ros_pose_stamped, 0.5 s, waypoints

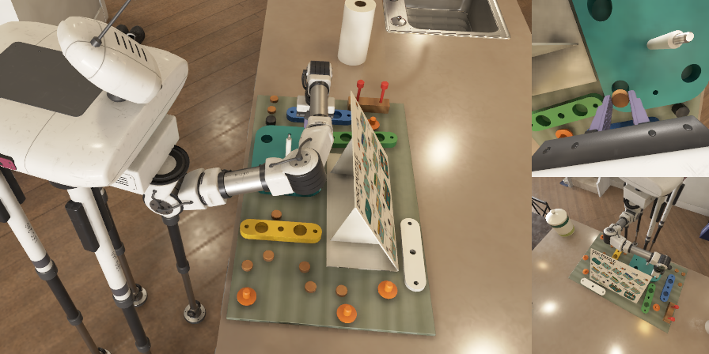R 512 440 92, 0 0 -100, -97 -25 0, 29. Base. Camera 742 -719 1226, -20 62 -76, 95 32 1
pose: {position: {x: 0.5122, y: 0.4401, z: 0.0918}, orientation: {x: 0.790, y: -0.613, z: -0.001, w: 0.000}}
gripper: {position: 0.0290}
base: {forward: 0.0000, left: 0.0000, turn_left: 0.000}

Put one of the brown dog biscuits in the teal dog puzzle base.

pose: {position: {x: 0.5116, y: 0.4419, z: 0.0658}, orientation: {x: 0.790, y: -0.613, z: -0.002, w: -0.001}}
gripper: {position: 0.0263}
base: {forward: 0.0001, left: 0.0000, turn_left: 0.000}
